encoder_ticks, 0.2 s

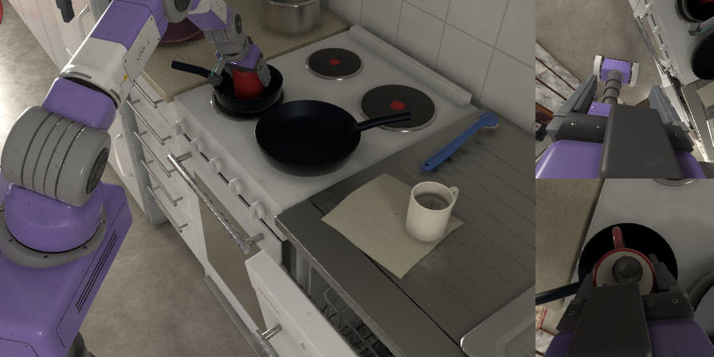R joints 0 64 -20 70 -15 15 18, 676 -283 956, 49 -12 -86, -24 -97 0, 80. L joints -34 34 1 86 -18 73 43, 428 -45 1226, 0 0 -100, 0 -100 0, 94. Torso joints 355. Camera -465 -574 1723, 71 16 -69, 20 -98 -2
2051,2773,1818,2841,1877,2220,2251,80,1657,2436,2060,3027,1847,2873,2532,94,355

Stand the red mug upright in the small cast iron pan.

2052,2777,1818,2840,1877,2216,2251,71,1657,2436,2060,3028,1847,2873,2532,94,355
